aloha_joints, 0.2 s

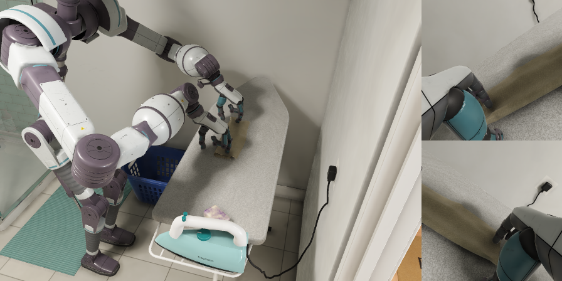R joints 82 35 -85 118 29 -85 83, 631 -8 907, 1 0 -100, 100 0 1, 51, tips 21 9 153, 22 106 155, 9 55 92. L joints 46 50 -40 121 29 -78 50, 636 225 904, 0 -1 -100, -100 0 0, 27, tips 22 -25 153, 22 -91 154, 9 -54 92. Torso joints 512. Camera 911 -1093 1755, -22 78 -59, 96 27 1
[0.797, 0.872, -0.693, 2.118, 0.506, -1.370, 0.868, 0.23, 0.022, -0.025, 0.153, 0.022, -0.091, 0.154, 0.009, -0.054, 0.092, 1.431, 0.619, -1.491, 2.055, 0.505, -1.483, 1.444, 0.43, 0.021, 0.009, 0.153, 0.022, 0.106, 0.155, 0.009, 0.055, 0.092, 0.512]

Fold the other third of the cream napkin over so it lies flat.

[0.781, 0.885, -0.689, 2.144, 0.502, -1.375, 0.880, 0.23, 0.021, -0.024, 0.154, 0.022, -0.091, 0.154, 0.008, -0.054, 0.093, 1.426, 0.624, -1.491, 2.081, 0.499, -1.502, 1.455, 0.43, 0.021, 0.009, 0.153, 0.022, 0.106, 0.155, 0.009, 0.055, 0.092, 0.512]
